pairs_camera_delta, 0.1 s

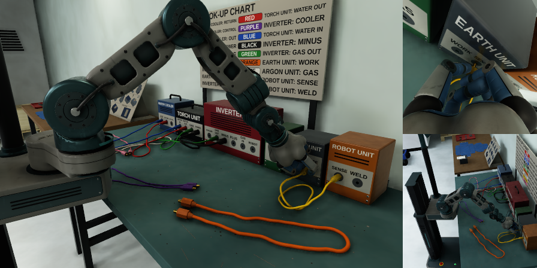R 313 105 796, 63 57 53, 49 24 -84, 11, tips 0 -8 156, -13 0 129, 0 22 159, 23 0 97. Base. Camera 391, -2 -96 -28

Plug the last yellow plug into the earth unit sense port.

position x=+1 y=+0 z=+0 grip=-11 thumb thumb_x=+0 thumb_y=+13 thumb_z=-8 index index_x=+0 index_y=+0 index_z=-1 middle middle_x=+0 middle_y=-17 middle_z=-8 ring ring_x=+1 ring_y=+0 ring_z=+2
